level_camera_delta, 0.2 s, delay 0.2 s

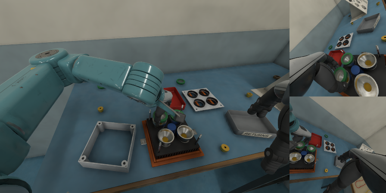R 208 188 116, 0 100 0, 46 0 89, 96, tips 15 -12 123, 21 106 124, 4 106 125. L 60 334 276, 0 100 -1, -48 -1 -88, 46, tips 16 -16 124, 21 -77 125, 4 -78 125. Base. Camera 438, 0 66 75, 100 0 0

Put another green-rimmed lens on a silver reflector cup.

R500500500 L500512500500500500485t500488499i500507499m500505499 B500500500
